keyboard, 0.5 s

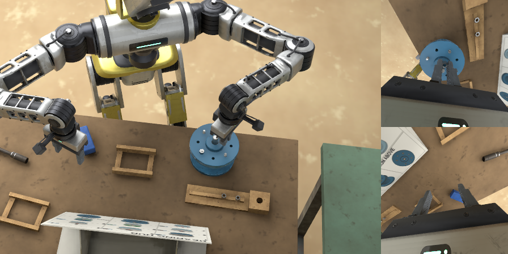R -257 1505 849, 0 100 0, -87 0 49, 65. L 187 1520 922, 0 100 0, -61 0 -79, 12. Base. Camera 2466, 5 84 53, 100 -6 0

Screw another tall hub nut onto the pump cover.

L> d14 f14 w46 x12
